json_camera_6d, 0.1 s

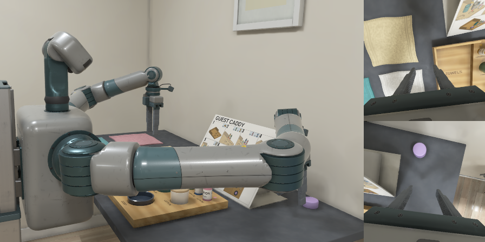R 354 244 1145, 12 95 28, 52 18 -83, 79. L -136 45 1625, -4 98 19, 47 18 -86, 60. Base. Camera 1324, 3 -98 -18
{"right": {"position": [0.354, 0.244, 1.145], "rotation": [0.843, -0.250, 0.476, 0.523, 0.177, -0.834], "gripper": 0.079}, "left": {"position": [-0.136, 0.045, 1.625], "rotation": [0.883, -0.057, 0.466, 0.469, 0.182, -0.864], "gripper": 0.060}, "base": [0.000, 0.000, 0.000]}

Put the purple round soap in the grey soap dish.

{"right": {"position": [0.406, 0.249, 1.186], "rotation": [0.830, -0.303, 0.468, 0.531, 0.170, -0.830], "gripper": 0.079}, "left": {"position": [-0.137, 0.045, 1.625], "rotation": [0.883, -0.057, 0.467, 0.469, 0.181, -0.865], "gripper": 0.060}, "base": [0.000, 0.000, 0.000]}
